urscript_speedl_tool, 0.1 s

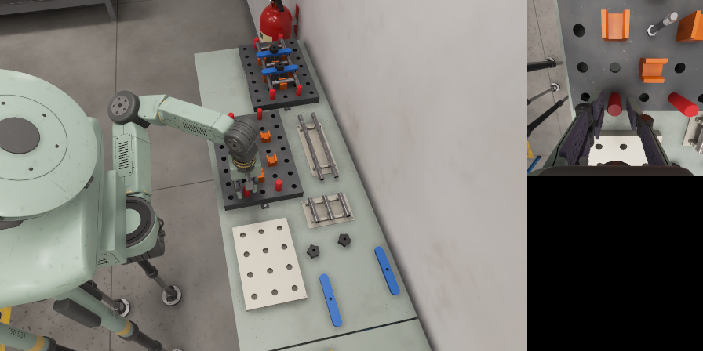R -54 938 568, 0 100 0, 98 0 20, 33. Base. Camera 1006, 0 84 55, 100 0 0

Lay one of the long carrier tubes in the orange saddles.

speedl(in_tool([0.004, 0.001, -0.070, 0.00, 0.00, 0.00]), a=5)
rq_move(185)
set_base([0.000, 0.000, 0.00])
